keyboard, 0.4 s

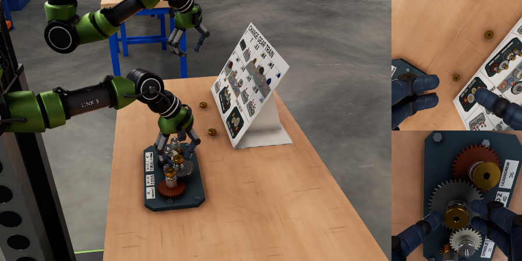R -60 615 841, 0 100 0, -94 0 -33, 33, tips 0 -26 145, 12 25 146, -12 24 146. L -29 447 1157, 0 100 0, 80 0 61, 38, tips 0 28 130, 12 -27 130, -12 -27 131. Base. Camera 698, -1 53 85, 100 2 0

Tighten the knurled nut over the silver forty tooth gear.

R> x8 thumb 0 4 0 index 0 -4 0 middle 0 -4 0 L> x1
